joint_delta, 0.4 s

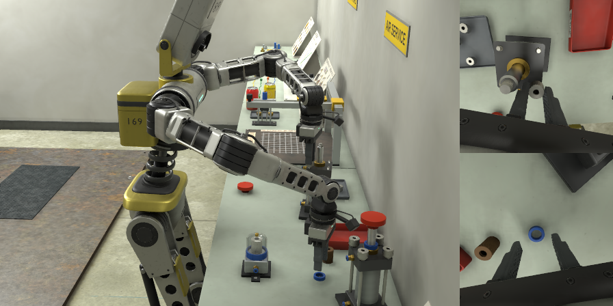R joints 88 48 -117 85 -89 61 -127, 476 -294 54, 0 0 -100, -28 -96 0, 50. L joints 99 27 -103 97 -83 80 -128, 448 88 200, 1 0 -100, -27 -96 0, 24. Torso joints 463. Base. Camera 388 -1694 865, -10 93 -34, 99 11 0

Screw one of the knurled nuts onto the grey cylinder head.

R500500500500500500500500 L493501509498496508344476
